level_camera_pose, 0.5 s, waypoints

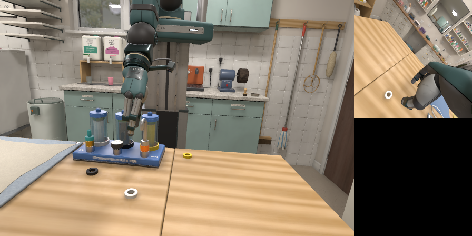R -94 153 473, -8 100 -1, 1 -1 -100, 27, tips 15 17 124, 15 76 126, 6 44 74. Base. Camera 325, 1 26 96, 100 -5 0
R476538368492600499501499400027t500500500i500500500m500500500 B500500500

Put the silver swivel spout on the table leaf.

R482532396457589482553509416028t500499500
